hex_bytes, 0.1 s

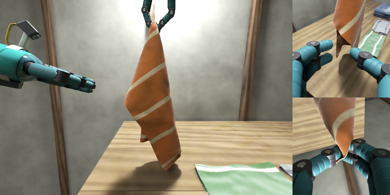R 32 -187 333, -9 92 37, -98 -15 14, 0, tips 0 -4 143, 12 6 145, -12 6 146. L -146 -5 243, 80 31 51, 54 0 -84, 26, tips 0 22 145, 12 -21 147, -12 -21 147. Base. Head 0 6. Camera 1105, 0 11 99, 100 0 0

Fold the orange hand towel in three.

8008008007C87717A3FFF800800800800800800800800800800800800800800800CAE800800800800800800800800800800800800800800
